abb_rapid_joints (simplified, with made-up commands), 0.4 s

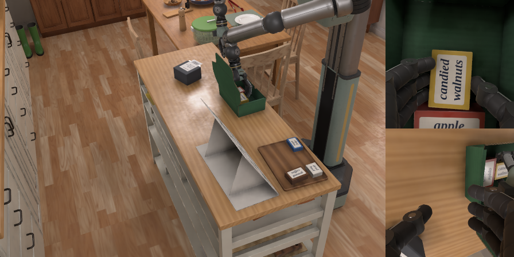R joints 94 63 -114 112 -51 6 46, 475 -242 169, 6 38 -92, -4 93 38, 44, tips 0 -31 145, 23 30 147, 0 30 147, -23 30 147. L joints 73 -22 -123 42 -83 1 -20, 489 -13 34, -2 40 -92, 100 1 -2, 47, tips 0 33 145, 23 -26 145, 0 -31 147, -23 -31 147. Torso joints 924. Base. Camera 1268 1581 1259, -23 -74 -63, -93 35 -7
T_ROB_R: MoveAbsJ [93.8,63.1,-114.2,112.2,-51.2,6.2,46.0], v10, fine, tool0;
T_ROB_R: g_MoveTo 44.0;
T_ROB_R: Set_thumb [0.0,-31.4,144.9];
T_ROB_R: Set_index [23.0,30.4,146.8];
T_ROB_R: Set_middle [0.0,30.3,146.7];
T_ROB_R: Set_ring [-23.0,30.4,146.7];
T_ROB_L: MoveAbsJ [73.3,-22.3,-123.2,42.0,-82.8,1.2,-20.4], v10, fine, tool0;
T_ROB_L: g_MoveTo 46.7;
T_ROB_L: Set_thumb [0.0,33.4,145.3];
T_ROB_L: Set_index [23.0,-25.7,145.0];
T_ROB_L: Set_middle [0.0,-31.1,147.4];
T_ROB_L: Set_ring [-23.0,-30.6,146.7];
Set_torso [923.9];
Set_base [0.0,0.0,0.0];

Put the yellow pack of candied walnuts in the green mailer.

T_ROB_R: MoveAbsJ [93.8,63.2,-114.2,112.4,-51.2,6.1,46.0], v10, fine, tool0;
T_ROB_R: g_MoveTo 44.5;
T_ROB_R: Set_thumb [0.0,-30.9,145.2];
T_ROB_R: Set_index [23.0,30.2,146.8];
T_ROB_R: Set_ring [-23.0,30.2,146.7];
T_ROB_L: MoveAbsJ [81.8,-17.2,-120.7,57.4,-83.7,3.7,-12.4], v200, fine, tool0;
T_ROB_L: g_MoveTo 52.8;
T_ROB_L: Set_thumb [0.0,37.2,145.2];
T_ROB_L: Set_index [23.0,-30.5,145.9];
T_ROB_L: Set_middle [0.0,-35.1,147.4];
T_ROB_L: Set_ring [-23.0,-34.4,146.6];
Set_base [0.0,0.1,0.0];
